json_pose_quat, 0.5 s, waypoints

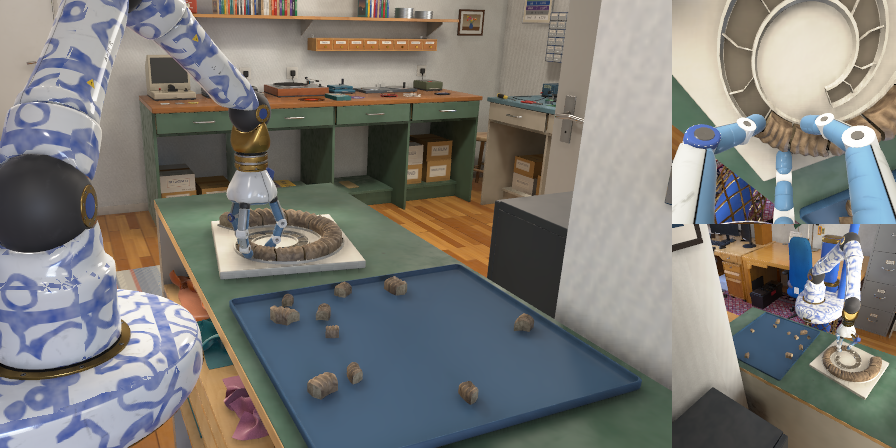R 404 350 36, 0 0 -100, 39 -92 0, 41, tips 0 -30 147, 24 14 147, -24 14 147. Base. Camera 107 -688 441, 39 86 -32, 91 -40 2
{"arm": {"position": [0.404, 0.350, 0.036], "rotation": [0.001, 0.980, 0.201, 0.000], "gripper": 0.041, "thumb": [0.000, -0.030, 0.147], "index": [0.024, 0.014, 0.147], "middle": [-0.024, 0.014, 0.147]}, "base": [0.000, 0.000, 0.000]}

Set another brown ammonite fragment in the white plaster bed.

{"arm": {"position": [0.403, 0.354, 0.053], "rotation": [0.002, 0.984, 0.180, 0.002], "gripper": 0.025, "thumb": [0.000, -0.024, 0.145], "index": [0.018, 0.010, 0.144], "middle": [-0.018, 0.010, 0.144]}}
